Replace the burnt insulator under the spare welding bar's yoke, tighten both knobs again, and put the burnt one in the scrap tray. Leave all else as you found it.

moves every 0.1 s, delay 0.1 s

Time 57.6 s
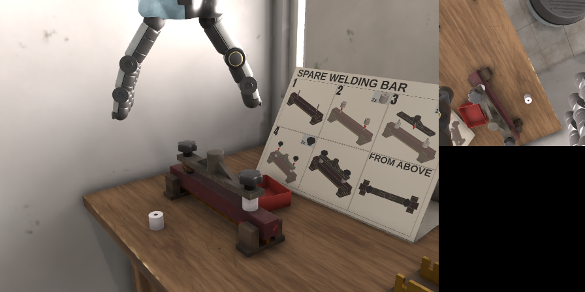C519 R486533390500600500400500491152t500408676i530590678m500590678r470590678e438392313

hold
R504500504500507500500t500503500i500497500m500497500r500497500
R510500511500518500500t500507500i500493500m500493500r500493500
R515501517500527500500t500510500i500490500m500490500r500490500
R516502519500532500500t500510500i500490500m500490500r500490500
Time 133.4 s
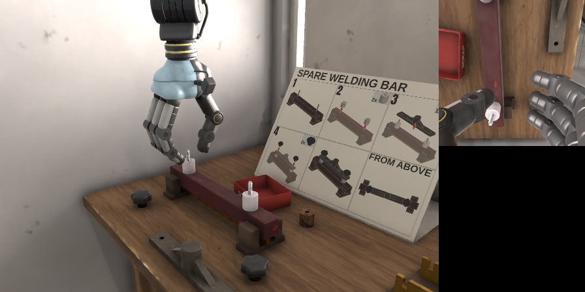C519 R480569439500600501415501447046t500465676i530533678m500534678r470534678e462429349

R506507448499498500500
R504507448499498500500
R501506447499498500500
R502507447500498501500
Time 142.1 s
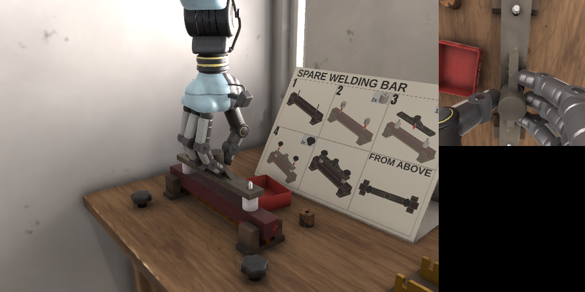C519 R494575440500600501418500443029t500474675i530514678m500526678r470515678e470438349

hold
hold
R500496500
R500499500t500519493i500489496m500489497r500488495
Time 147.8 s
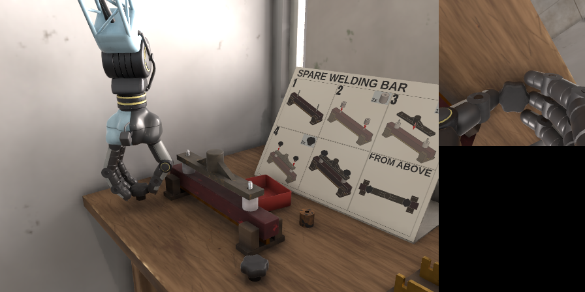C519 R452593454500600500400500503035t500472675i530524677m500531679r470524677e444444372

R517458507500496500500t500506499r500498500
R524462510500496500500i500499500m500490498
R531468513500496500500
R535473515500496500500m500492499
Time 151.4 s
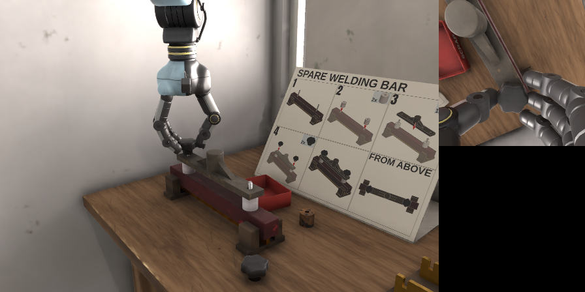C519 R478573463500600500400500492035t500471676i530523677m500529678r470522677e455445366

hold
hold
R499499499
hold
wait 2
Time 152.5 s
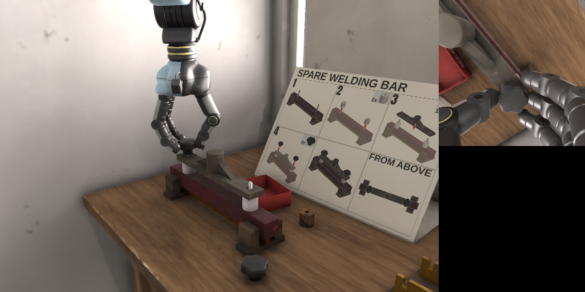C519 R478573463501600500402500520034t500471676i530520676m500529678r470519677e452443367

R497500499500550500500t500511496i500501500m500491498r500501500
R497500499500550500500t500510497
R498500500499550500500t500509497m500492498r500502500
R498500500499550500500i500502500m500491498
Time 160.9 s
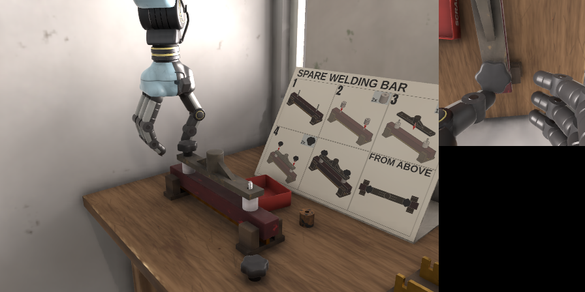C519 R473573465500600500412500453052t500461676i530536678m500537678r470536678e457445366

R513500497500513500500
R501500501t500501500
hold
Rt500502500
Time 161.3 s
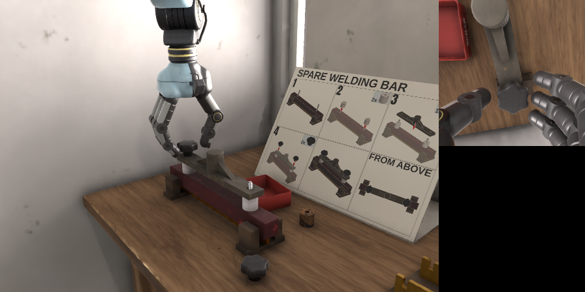C519 R478573463500600500406500465054t500459676i530536678m500537678r470536678e457446365

R500500500500501500500i500499500m500498500r500499501
R500501500500508500500t500505500i500495500m500494500r500496501
R500502499500517500500t500508500i500492500m500491500r500492500
R500501499500528500500t500511500i500489500m500489500r500489500
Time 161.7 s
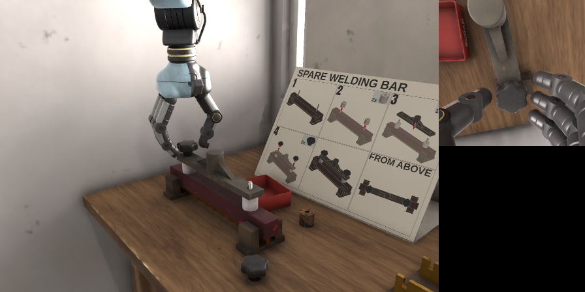C519 R478574463500600500405500469050t500461676i530535678m500535678r470535678e457445366

R500501500500534500500t500512500i500488500m500488500r500488500
R500500500500525499500t500502500i500500499m500499500r500499500
R500500499500513500500t500510496i500498498m500494497r500498498
R500501499500521500500t500520492i500495497m500488495r500494497
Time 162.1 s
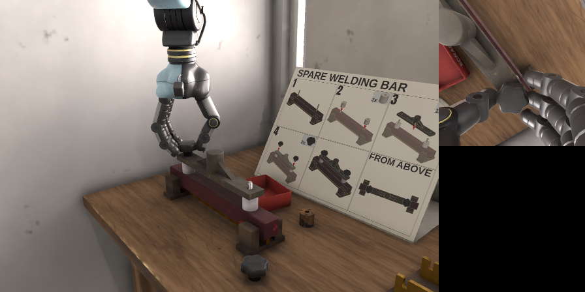C519 R478574463501600500401501511037t500469677i530525677m500529679r470525678e452444367

R500501500500537500500t500526489i500490497m500485495r500490496
R498499500500546500500t500522491m500484495
R498499501500549500500t500524491i500492498m500479494r500492498
R498499501500550499500
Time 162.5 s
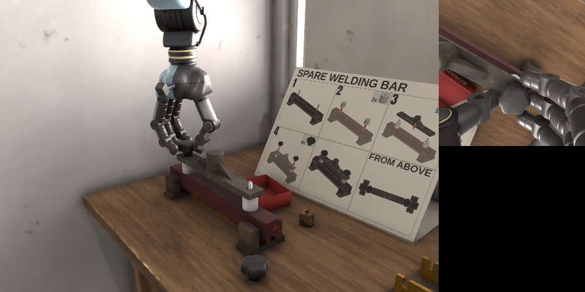C519 R479574462500600500415500552033t500473675i530518675m500530678r470517675e449443369

R498499501500550499500m500478494
R497499502500550500500i500498500m500477494r500498500
R498499502500550500500
R498499503499550500500
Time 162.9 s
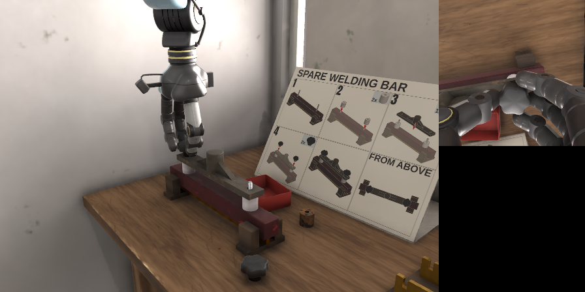C519 R478574462500600500480500598033t500474675i530513674m500530678r470512674e439442373

R498499503499544499500
R499499503500535499500
R499499502500530500500
R500499502500529500500
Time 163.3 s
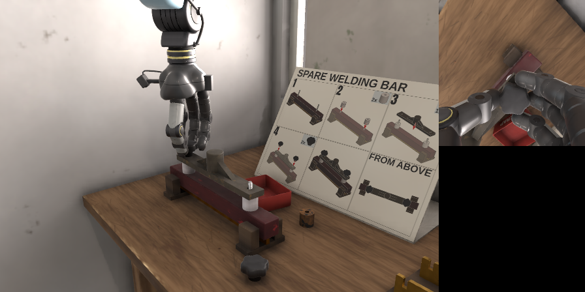C519 R478574462500600500538500592033t500474675i530512674m500530678r470512674e433443376

R500499503499528500500
R500499502499528500500
R500499502500528500500
R500499502500529500500
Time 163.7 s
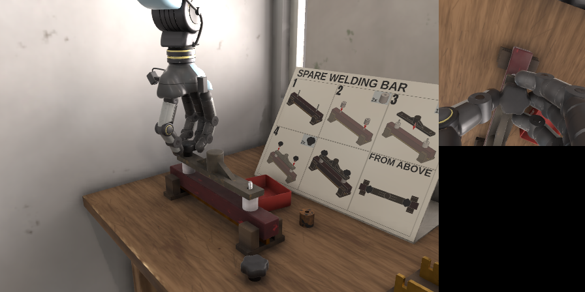C519 R478574462500600499569501573033t500474675i530512674m500530679r470512674e430444377

R500499502500529500500
R500499502500529500500
R501499501500528500500
R501499501500528501500
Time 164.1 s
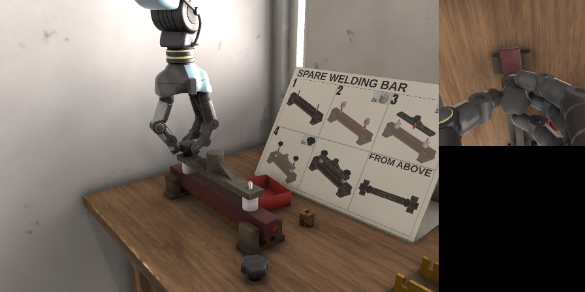C519 R477574463500600500594500533033t500474675i530512674m500531679r470512674e424445380

R502499501500529501500
R502499501499529500500t500524491i500498500m500474493r500498500
R502499500499529500500
R502499500500529500500
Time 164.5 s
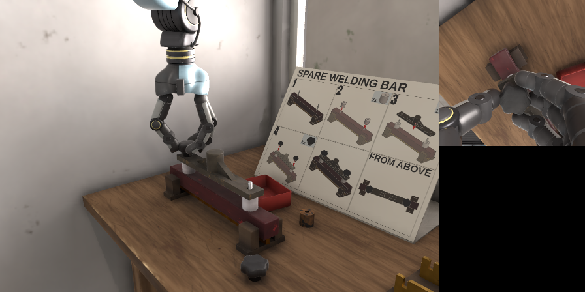C519 R477574463500600500600500493033t500475675i530512674m500531679r470511674e420446382

R502500499500529501500m500473492
R502500499500529501500
R502500499500524500500
R502500499500517500500t500522491
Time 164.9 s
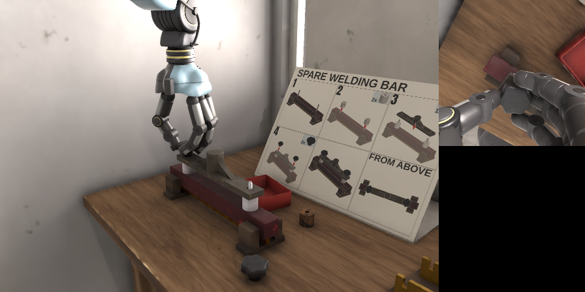C519 R477574463500600500591500458033t500475675i530511674m500531679r470510674e417448383

R502500499500512501500
R500500500500499500500
hold
hold
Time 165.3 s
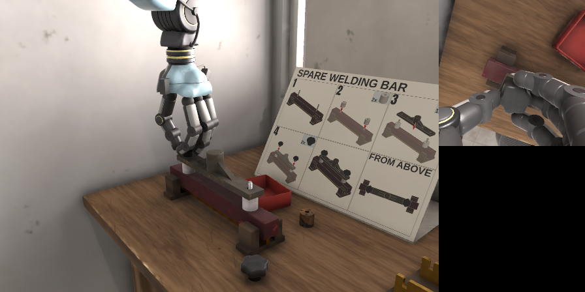C519 R477574463500600500586500449033t500475675i530511674m500531679r470510674e416448383

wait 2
Rt500518493m500479494
R501499499t500508498m500490498
Rt500499500i500501500m500500501
Rm500501500r500501500
Rr500502500
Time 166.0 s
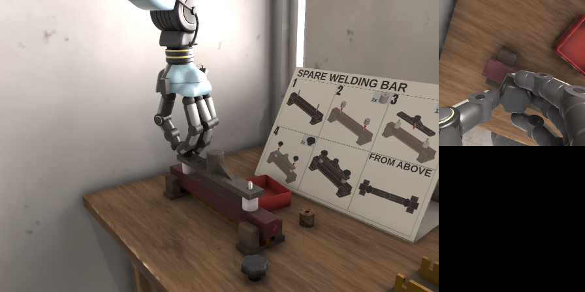C519 R477574463500600500586500449036t500473676i530511674m500532680r470510674e416448383

Rt500500499i500502500m500501499
Rt500499499i500503500m500502499r500503500
R500497500500498501500t500495499i500509501m500505499r500509501
R501486501500489500500t500489500i500517503m500507499r500518503
R503474500500479500500t500488500i500519503m500507499r500521503
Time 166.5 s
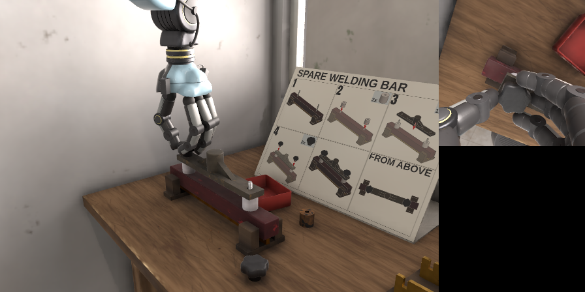C519 R477574463500600500586500449040t500471675i530515674m500535679r470514674e416448383

R504471494500472500500t500493501i500515503m500503500r500516503
R507478486500469500500i500509502r500510502
R510489477500465501500i500505501m500498500
R514496470500461501500m500497500
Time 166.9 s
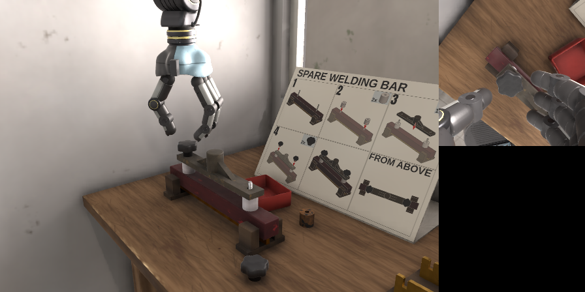C519 R480563459500600500600500490056t500461676i530534678m500540678r470535678e421437376

R517499467500459500500m500497500r500501500
R516499468500458500500
R514500469499458500500
R513501470499457500500m500499500
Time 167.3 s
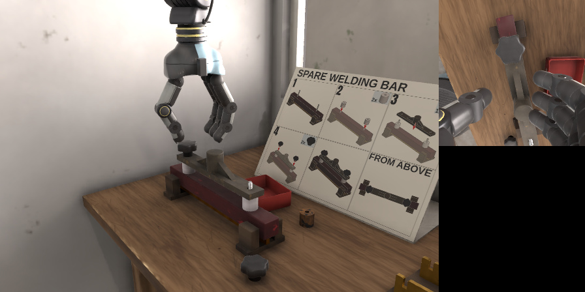C519 R486563446500600500587500549053t500461676i530536678m500537678r470536678e430429367

R512501470500457500500
R511501469500457500500
R512501468499456500500
R513502468499456500500
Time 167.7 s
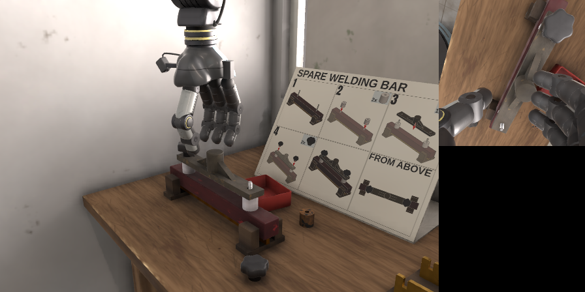C519 R490563435500600500548500587052t500461676i530536678m500537678r470536678e438423360

R515502467500456500500
R515503466500455501500
R515504467500455501500
R514506468499455500500
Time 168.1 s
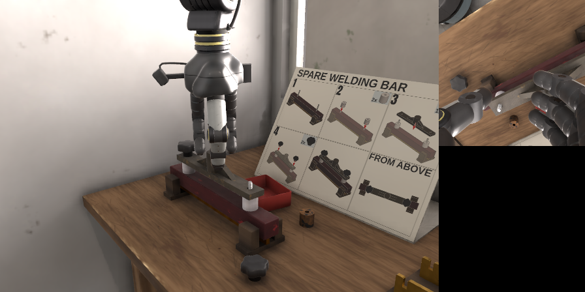C519 R497565419500600500477500597052t500461676i530536678m500537678r470536678e451418346

R513506469499454500500
R514506468500454500500
R516507466500455501500
R517510465500455501500
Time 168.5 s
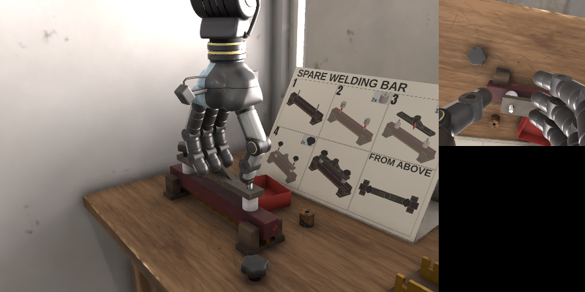C519 R502567407500600500426500568052t500461676i530536678m500537678r470536678e459416337

R517514464500454500500
R516518466500456500500
R512521473500462500500
R508520483500473500500
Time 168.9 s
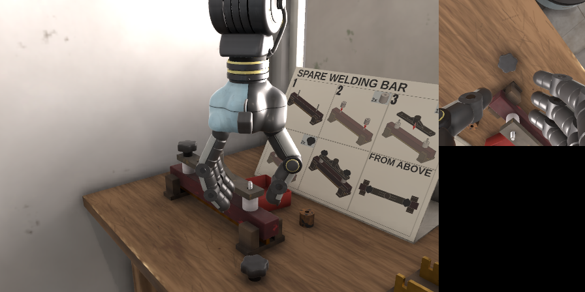C519 R510574391500600500400500501052t500461676i530536678m500537678r470536678e474419323

R503512492500487500500
R500503498500496500500
hold
hold
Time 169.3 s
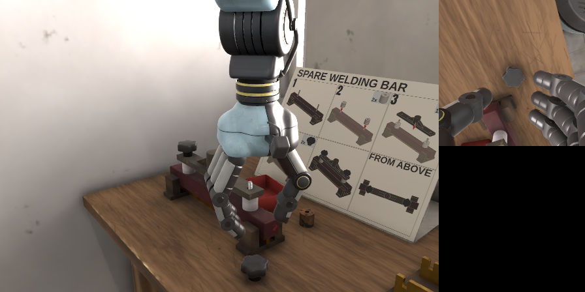C519 R511578388500600500402500482052t500461676i530536678m500537678r470536678e477421321

R499509500
R497520500
R496532501500499500500
R497538503
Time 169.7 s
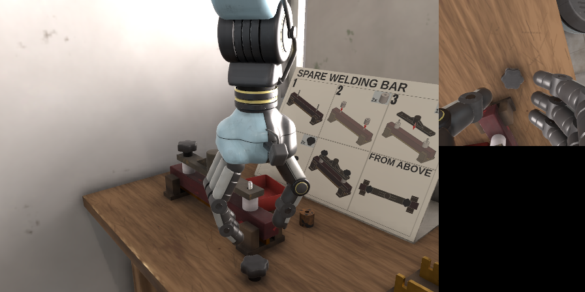C519 R510582388500600500402500483052t500461676i530536678m500537678r470536678e478423323

R498536502
R499529501
R500520500
R499513500
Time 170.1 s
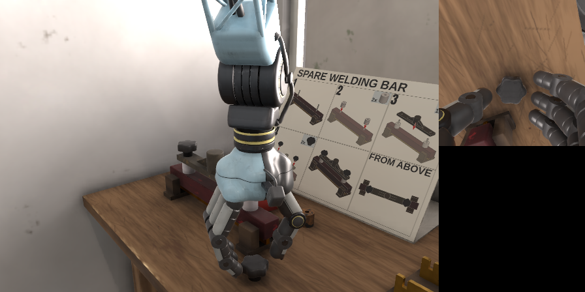C519 R510596389500600500402500482052t500461676i530536678m500537678r470536678e482432330

R500507501
R500502500
hold
hold
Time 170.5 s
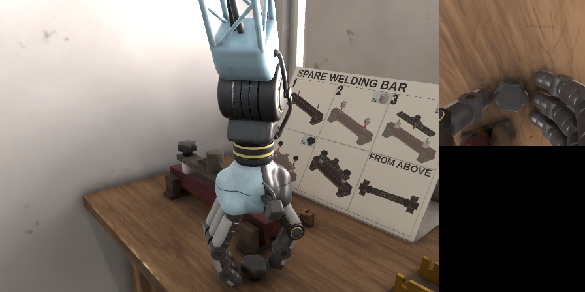C519 R509600389500600500402500482052t500461676i530536678m500537678r470536678e483434331

hold
R500500499t500502500i500498500m500498500r500498500
R501500499500501500500t500505500i500495500m500494500r500494500
R502500498t500509500i500491500m500491500r500491500
R502500498500501500500t500505500i500495500m500494500r500495500
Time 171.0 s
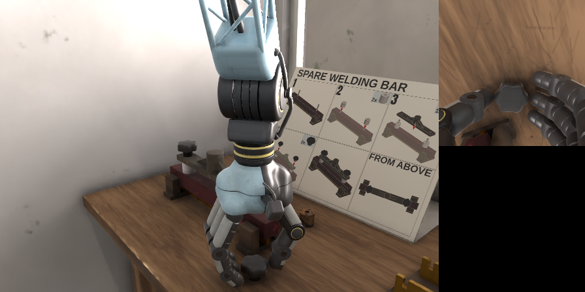C519 R510600389500600500402500483044t500465676i530532678m500532678r470532678e483434331

Rt500505500i500495500m500494500r500495500
Rt500501500i500499500m500499500r500499500
Rt500504499i500498499m500498499r500498499
Rt500506498i500498499m500497499r500497499
Rt500508498i500497499m500496499
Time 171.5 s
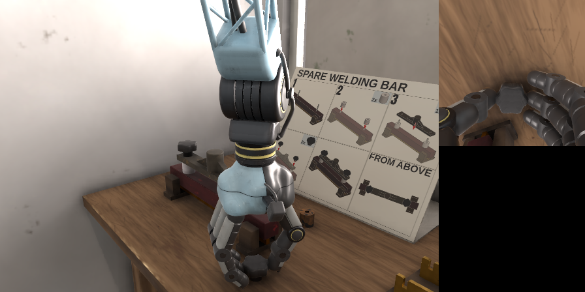C519 R510600388500600500401500483037t500469676i530528678m500529678r470527678e483434331

R500498500m500495499
R499489500i500497500m500494499r500498500
R498477501m500492498r500498500
R498464504t500505499r500498500
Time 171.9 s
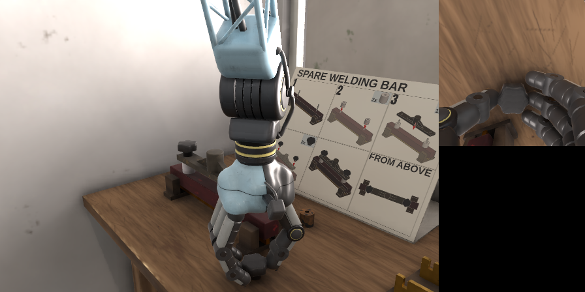C519 R510597388500600500401500483035t500471675i530525677m500530679r470525677e481431329

R498455509i500499500m500491498r500498500
R499454518t500506499i500499500
R500458526
R500467536
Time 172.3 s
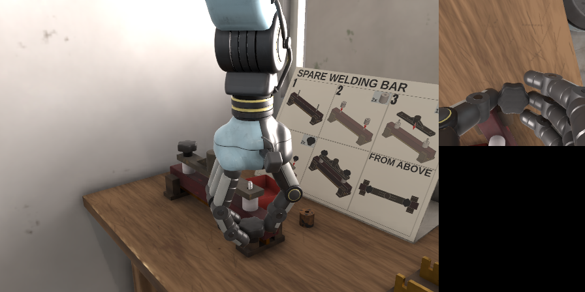C519 R509579394500600500401500483035t500471675i530523677m500530679r470523677e476422325

R501475541
R500483543
R500489539
R500495529
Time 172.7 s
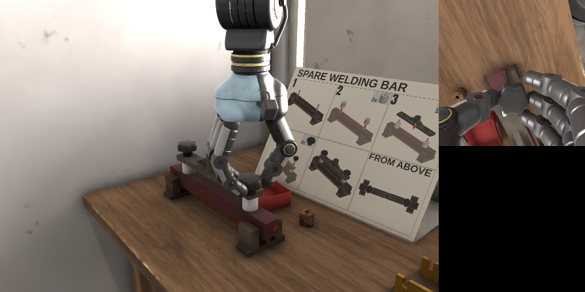C519 R510570408500600500401500483035t500472676i530523677m500530679r470523677e474424330

R501499519
R501500509
hold
hold
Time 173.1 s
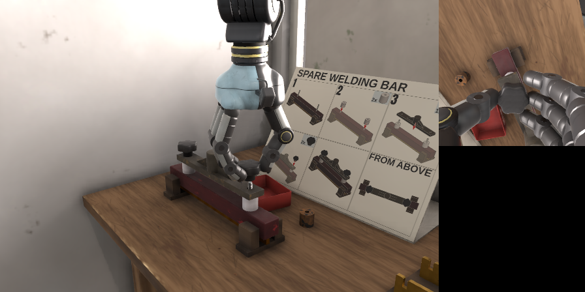C519 R510569417500600500401500483035t500472676i530523677m500530679r470523677e474427335

hold
R500500500i500499500m500490498r500499500
R501501500
R501503500
R501504500
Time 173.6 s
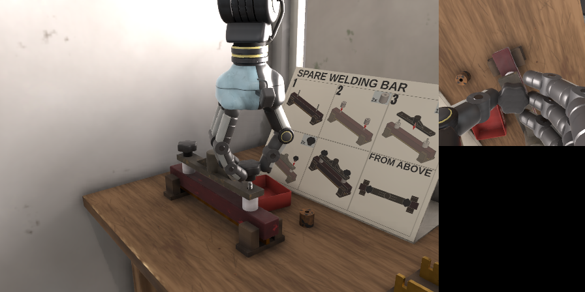C519 R510569417500600500401500483035t500472676i530522677m500530679r470522677e474428335

R500505501m500492498
R500505501t500505499
R500505500t500504499i500501500
R500504500r500501500
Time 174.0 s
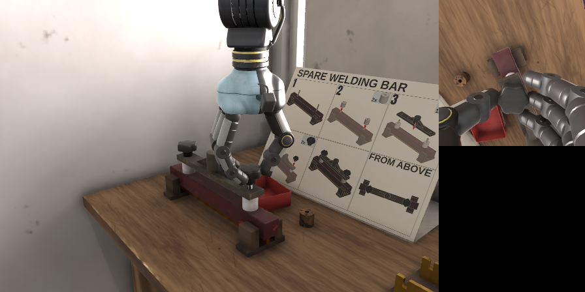C519 R510571418500600500401500483035t500471676i530522677m500530679r470522677e475429335

R500504500
R500504501
Rm500491498
R500499500t500506499i500499500m500491498r500499500
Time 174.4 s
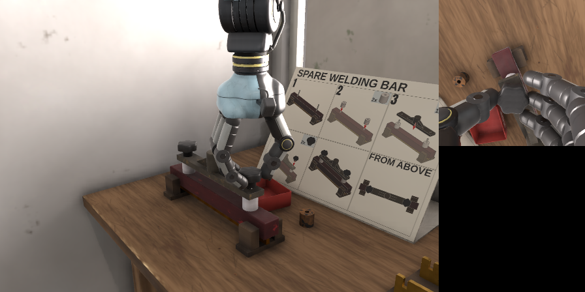C519 R510573418500600500401500483035t500471676i530523677m500529679r470522677e475430336

hold
hold
Rt500506498
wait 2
R500500500t500507498m500490498
R499501500500504499500t500510497i500498499m500488497r500498499
R499501500500522499500t500511497i500497499r500497499
R498501500500540500500m500487497
